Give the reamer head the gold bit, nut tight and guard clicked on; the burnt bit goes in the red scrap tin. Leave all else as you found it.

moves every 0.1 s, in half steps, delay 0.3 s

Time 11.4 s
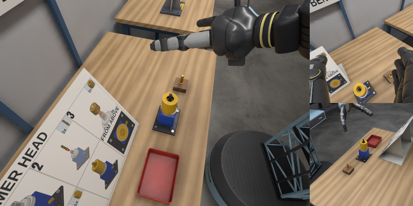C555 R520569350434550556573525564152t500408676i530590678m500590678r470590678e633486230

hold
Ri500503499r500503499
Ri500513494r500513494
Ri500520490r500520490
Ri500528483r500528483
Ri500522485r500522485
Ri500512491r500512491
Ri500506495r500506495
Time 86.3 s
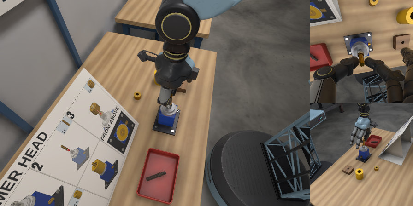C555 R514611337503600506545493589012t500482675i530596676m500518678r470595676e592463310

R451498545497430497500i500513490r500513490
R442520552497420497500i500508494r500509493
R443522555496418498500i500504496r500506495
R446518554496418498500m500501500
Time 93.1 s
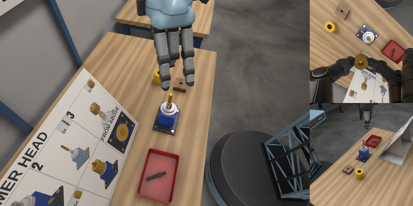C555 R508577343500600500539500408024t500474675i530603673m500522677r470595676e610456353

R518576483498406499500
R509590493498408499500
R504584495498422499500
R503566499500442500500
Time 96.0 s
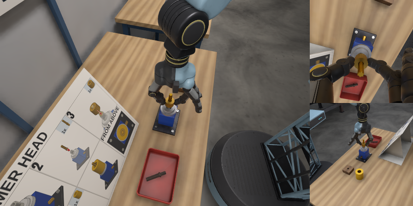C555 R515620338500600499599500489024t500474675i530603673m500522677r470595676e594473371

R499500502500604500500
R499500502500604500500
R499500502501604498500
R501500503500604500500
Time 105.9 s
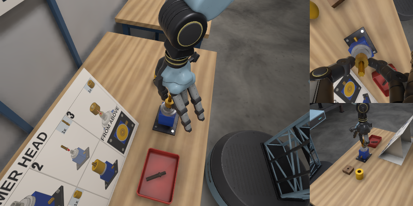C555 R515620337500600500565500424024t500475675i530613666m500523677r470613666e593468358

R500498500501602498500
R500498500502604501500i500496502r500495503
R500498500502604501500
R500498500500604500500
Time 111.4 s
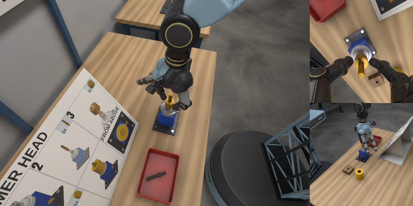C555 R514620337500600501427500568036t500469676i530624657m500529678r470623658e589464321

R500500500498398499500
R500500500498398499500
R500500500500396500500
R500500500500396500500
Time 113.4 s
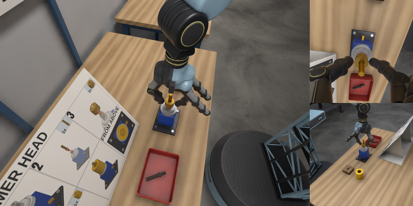C555 R515620337500600500598500482036t500469676i530624657m500529678r470623659e593472369

hold
Rt500503500m500497500r500502498
Rt500504500m500495500
Rt500504500
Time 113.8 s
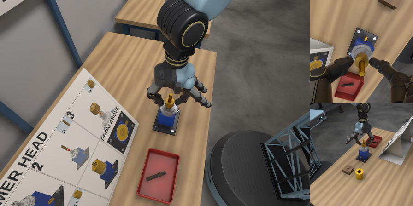C555 R514620337500600500600500508036t500469676i530624657m500529678r470623659e594473372

Rt500504500m500495500
Rt500501500m500499500
R500500500500506500500t500504499i500499501m500492498r500502498
R500500500500540500500t500510497i500496504m500482494r500498501
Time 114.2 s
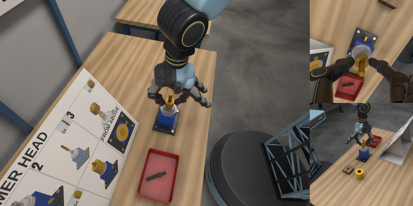C555 R515620337500600500600500507030t500472676i530624657m500526678r470622659e594473372

R500500500500576500500t500516494i500492506m500473489r500494504
R500500500500596500500i500492507r500493506
R500500500500602500500t500517494i500492506m500474489r500495504
R500500500500604500500i500492506r500497502
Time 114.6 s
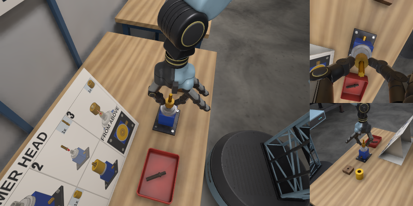C555 R515620337500600500600500496027t500474675i530623658m500524678r470620661e593473370

R500500500500604500500i500492506r500497502
R500500500500604500500i500492505r500497502
R500498500500604500500i500494504r500497502
R500498500500604500500i500497502r500497502
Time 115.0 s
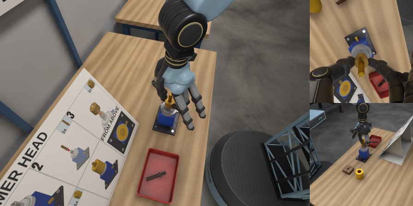C555 R515620337500600500565500424025t500475675i530612667m500523678r470610669e593469360

R500500500501604498500i500497502
R500500500501604498500i500498501
R500498500500604500500i500499500
R500498500502604501500
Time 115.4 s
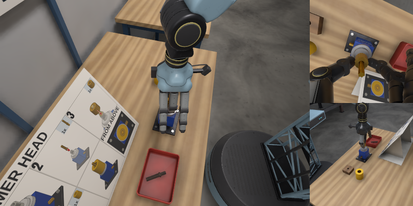C555 R515620337500600499494499400025t500475675i530606671m500523678r470607671e592466350

R501500498502604501500i500498501
R501500498500604500500i500496502m500474490
R500498500500602500500
R500498500500602500500
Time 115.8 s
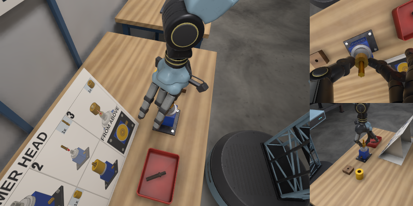C555 R515620337500600500427500432025t500475675i530604672m500523678r470607671e591464340

R500500500500604500500i500497501
R500500500500604500500
R500500500500604500500i500497501
R500500500500604500500i500496501
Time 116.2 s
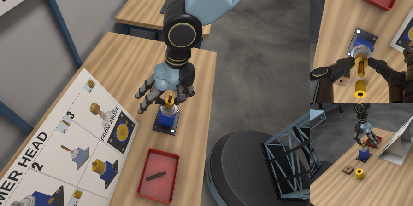C555 R515620337500600500400500501025t500475675i530600674m500523678r470607671e590464331

R500498500500604500500
R498500499501604498500
R498500499501602498500
R500500500502602501500
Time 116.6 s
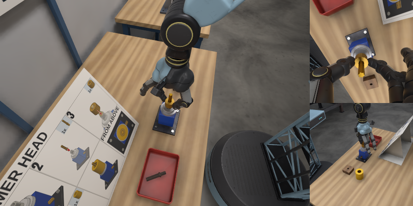C555 R515620337500600499429500570025t500475675i530595676m500523678r470607671e589464322

R500498500502604501500
R500498500500604500500
R499500502500604500500
R499500502500604500500
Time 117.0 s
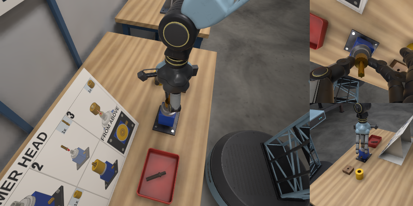C555 R515620337500600500496500600025t500475675i530594676m500523678r470607671e588466312

R500500500500604500500
R500500500500604500500
R499498502502602501500
R499498502503600499500t500516494m500476490
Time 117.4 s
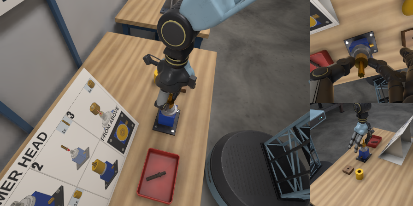C555 R515620337500600499566500575024t500475675i530594676m500523678r470607671e587468302

R500500500500598500500
R500500500500598500500
R500498500500578500500
R500498500500538500500
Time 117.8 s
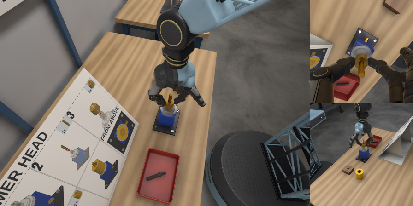C555 R515620337500600500600500510024t500475675i530594676m500523678r470607671e585472291

R499498502500510500500
hold
hold
Rt500507498m500487496
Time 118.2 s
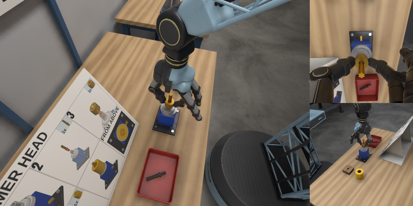C555 R515620337500600500594500466024t500475675i530594676m500523678r470607671e584476283

Rt500499500m500499500
Rm500501500
R500500500500492500500t500499500
R500500500500458500500t500499500
R502500501500422500500t500499500i500502499m500500499r500501499
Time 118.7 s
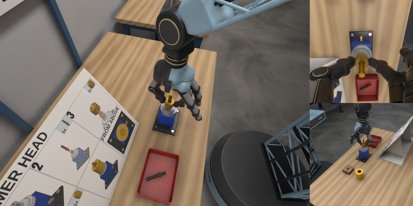C555 R514620337500600500594500466027t500474675i530594676m500525679r470607671e584477283

R502500501500404500500t500495500i500504498m500504500r500502499
R500500500500402500500t500496500m500504500
R501500498500400500500i500506498m500503500r500504498
R500500500500398500500i500516492r500509494
